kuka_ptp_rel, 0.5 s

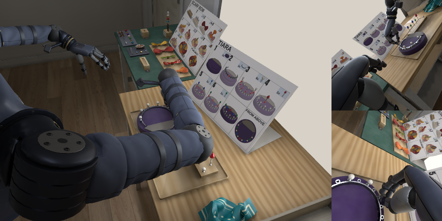R joints 61 13 -73 70 45 -53 20, 642 24 76, 5 -3 -100, 80 60 2, 0, tips 15 39 124, 24 54 125, 6 53 125, -10 42 59, -21 41 53. L joints 58 69 -72 75 142 -57 -86, 546 366 146, 15 -31 -94, -41 84 -35, 96, tips 15 12 123, 21 -106 124, 4 -106 125, -13 -107 122, -28 -104 102. Torso joints 772. Base. Camera 7 -477 738, 59 47 -66, 63 -78 1

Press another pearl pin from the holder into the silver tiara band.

R: PTP_REL {A1 -0.48, A2 -0.23, A3 -0.08, A4 -0.89, A5 -0.15, A6 0.80, A7 -0.40}
R: GRIP(0.0)
R: SET_little({little_x -0.3, little_y 0.0, little_z 1.1})
L: PTP_REL {A1 0.04, A2 -0.08, A3 -0.01, A4 -0.12, A5 -0.03, A6 -0.06, A7 0.02}
